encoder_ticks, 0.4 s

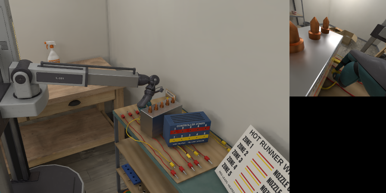R joints -2 82 286 -33 -107 157, 752 -102 916, 17 -30 -94, -87 -49 0, 0, tips 15 38 121, 16 59 122, 7 33 70, -8 29 65, -16 31 56. Torso joints 704. Base. Camera 514 -1585 1884, 13 87 -48, 99 -14 1
2027,2982,286,1671,828,3829,0,15,38,121,16,59,122,7,33,70,-8,29,65,-16,31,56,704,0,0,2048

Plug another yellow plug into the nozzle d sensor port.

2032,2982,289,1669,831,3825,0,23,76,97,25,17,97,7,33,69,-8,29,63,-16,32,57,704,0,0,2048
